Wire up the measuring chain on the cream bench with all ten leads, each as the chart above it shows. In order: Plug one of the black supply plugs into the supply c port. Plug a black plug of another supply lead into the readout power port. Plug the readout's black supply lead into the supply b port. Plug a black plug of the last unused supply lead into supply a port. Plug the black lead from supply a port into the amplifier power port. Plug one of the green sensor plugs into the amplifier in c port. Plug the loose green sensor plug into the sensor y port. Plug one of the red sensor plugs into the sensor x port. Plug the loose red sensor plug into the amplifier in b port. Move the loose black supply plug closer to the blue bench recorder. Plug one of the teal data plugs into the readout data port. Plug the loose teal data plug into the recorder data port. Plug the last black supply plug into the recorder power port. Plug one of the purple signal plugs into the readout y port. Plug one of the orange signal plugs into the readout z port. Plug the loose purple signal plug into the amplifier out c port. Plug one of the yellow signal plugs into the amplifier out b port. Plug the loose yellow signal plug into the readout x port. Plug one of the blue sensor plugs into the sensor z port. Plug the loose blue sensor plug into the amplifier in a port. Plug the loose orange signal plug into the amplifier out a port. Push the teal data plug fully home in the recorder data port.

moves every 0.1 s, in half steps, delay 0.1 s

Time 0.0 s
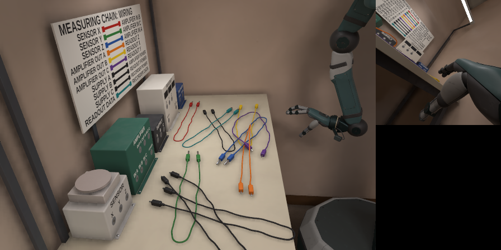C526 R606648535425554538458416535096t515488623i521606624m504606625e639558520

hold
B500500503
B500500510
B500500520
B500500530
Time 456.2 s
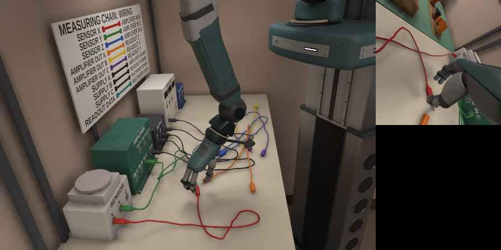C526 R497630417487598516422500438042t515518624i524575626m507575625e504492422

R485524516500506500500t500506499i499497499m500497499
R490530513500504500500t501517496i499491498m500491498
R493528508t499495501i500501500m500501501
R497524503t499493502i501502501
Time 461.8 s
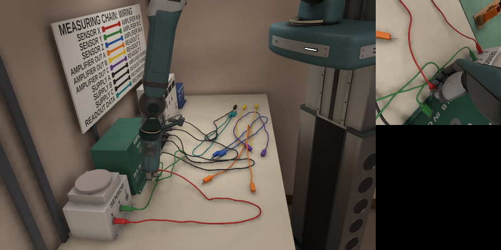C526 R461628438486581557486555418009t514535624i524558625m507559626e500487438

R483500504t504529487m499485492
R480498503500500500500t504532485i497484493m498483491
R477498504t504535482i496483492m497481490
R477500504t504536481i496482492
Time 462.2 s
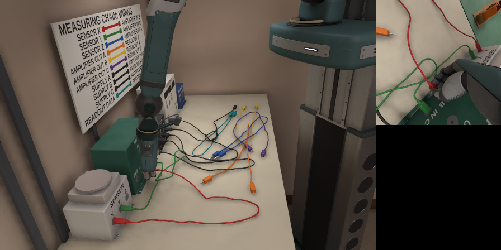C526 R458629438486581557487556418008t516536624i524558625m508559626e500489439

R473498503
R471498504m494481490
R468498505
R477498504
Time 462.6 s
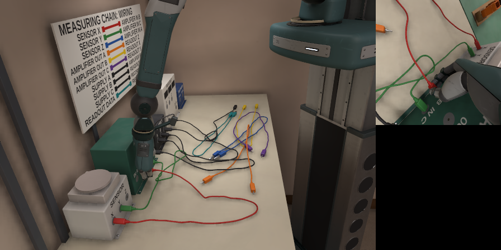C526 R455628439486581557487556418007t518536624i524559625m511559626e500490439

R487498501
R496498500
R504498501
R506500500
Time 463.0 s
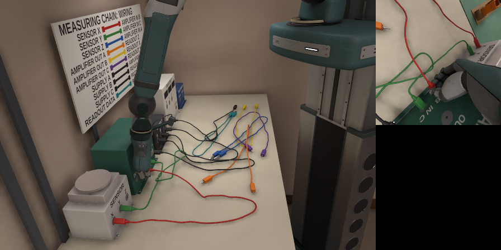C526 R455628439486581557487556418007t517536624i524559625m511559626e500490439

hold
R502498501t502533484i497484493
Rt503534483i496483493
Rt502528488i497486495m495483492
Rt500510497i499495499m498495498
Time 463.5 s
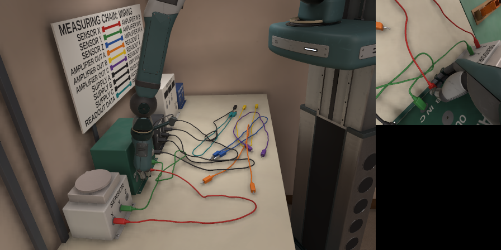C526 R455628439485581557486556418008t516536624i524559625m509559626e500489439

R500500500t500499500i501501500m501501500
Rt500497500i500503500m502503500
Rt500496499i500505499m501505499
R500498500t500493500i500508500m500507499
Ri500505500m498505499
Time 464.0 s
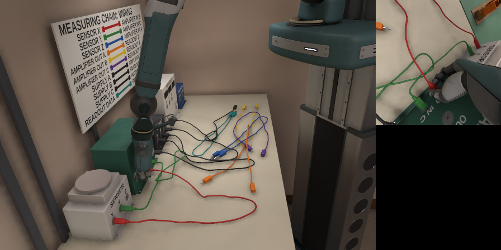C526 R455628439486581557486556418016t516532624i524563625m511563625e500489439

Rt499497500i500501500m498502500
Rm497499500
R501498498
R507490492499498502500m498499500
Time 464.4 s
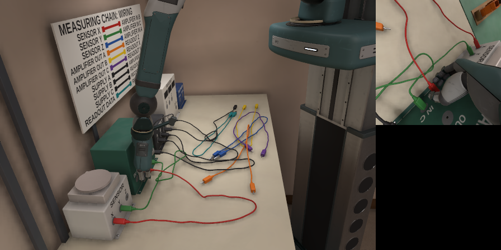C526 R455628439486581557486556418023t515528624i524566625m508566625e500489439

R518480486499496502500t500497500i500503500m499502500
R533466481500494500500
R545454479500496500500
R550452481497504503500
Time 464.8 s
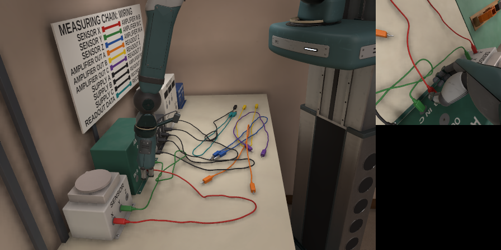C526 R460622435483581557489555417028t515525624i524568625m506568625e503480436

R547458488493514506500
R535468499489526511500
R523478507486538514500
R514484514483546515500
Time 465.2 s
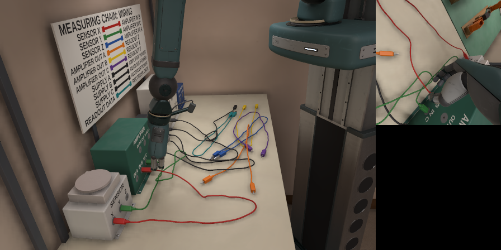C526 R469614433485583554473549417028t515525624i524569625m506568625e506471436

R509486516481548516500
R508488518478548517500
R508488518476548517500
R510488519476548517500
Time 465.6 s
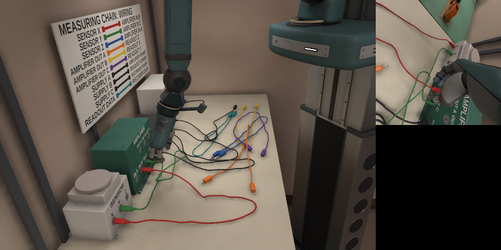C526 R472611436493589544439531427028t515525624i524569625m506568625e507467440

R509488521475546516500
R509488521475544516500
R510490519475540516500
R507492516478534513500
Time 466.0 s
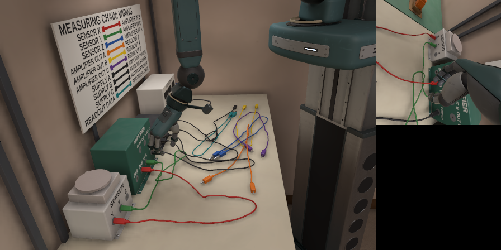C526 R474609440494596528414510449028t515525624i524569625m506568625e506467444

R506494513483524511500
R503498508492512505500
R501500503497504501500
hold
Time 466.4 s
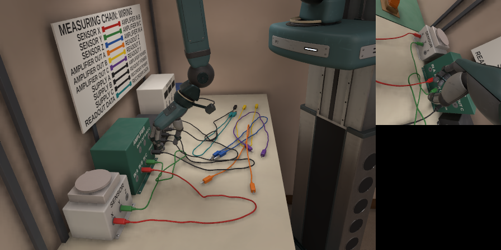C526 R475608441492598519407500463028t515525624i524569625m506568625e506468446

hold
B496500500
B483500500
B467500500
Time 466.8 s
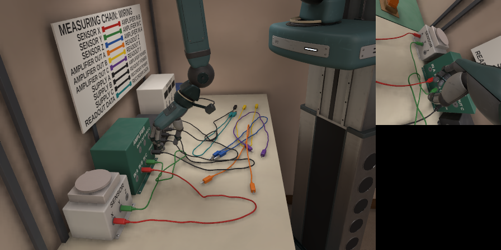C526 R476608442492598519407500463028t515525624i524569625m506568625e509468447

B456500499
B453500499
B458500499
B471500500
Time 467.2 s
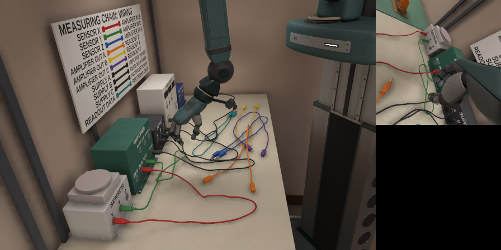C526 R494608449492598519407499463028t515525624i524569625m506568625e526468454

B487500500
hold
hold
hold
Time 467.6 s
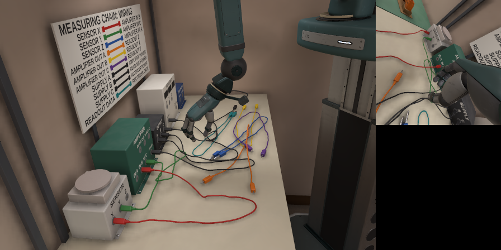C526 R498608450492598519407500463028t515525624i524569625m506568625e529468455

hold
hold
hold
R511504528500508500500t500501500
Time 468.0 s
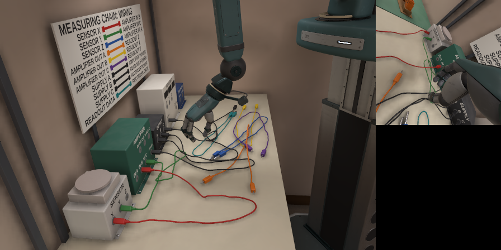C526 R498608450492598519407500463028t515525624i524569625m506568625e529468455

R524506559500516500500t500505500i499498500m500498500
R534510588500522500500t500500501i499500500m500499500
R540514608500530500500t500499500i500499500m500501500
R544514620500534500500m500501500
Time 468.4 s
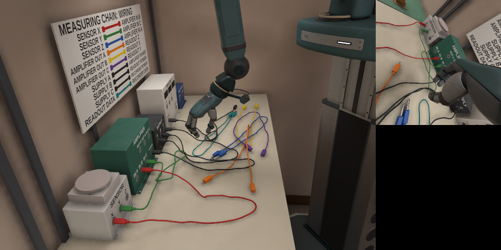C526 R504610464495598520403500475026t515527624i523568625m506567625e528470467

R550514627500536500500
R551514629502538501500
R550516631500540500500
R550516631501542498500
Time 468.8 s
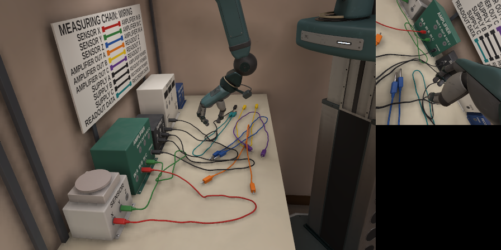C526 R515613491500598520400500503027t515525624i524567625m506568625e531474490

R551514634503540499500i500501500
R552514632502540501500
R552514632502540501500
R552514632501538498500
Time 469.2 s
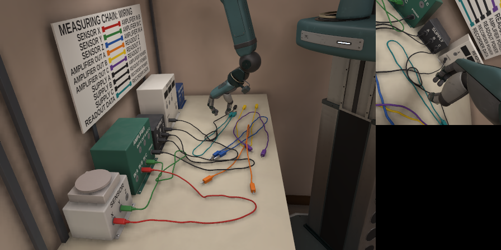C526 R525616518506598519406500533028t515526624i524568625m506568625e541477512

R551514629501536498500
R551514627502532501500
R550514625503530499500
R549514622503528499500
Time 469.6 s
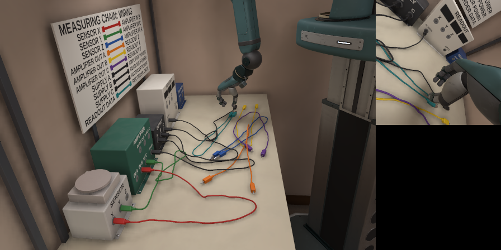C526 R536620545511598517417500556028t515526624i524568625m506568625e555480527

R549516618500526500500
R544524603500522500500
R535530582502516501500
R522532554502510501500
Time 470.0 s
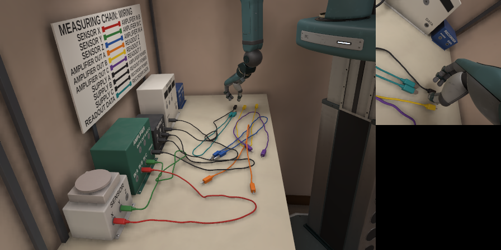C526 R545624567515598514429500570028t515526624i524568625m506568625e565485536

R513530528
R506518511
R503506503500500500500
hold
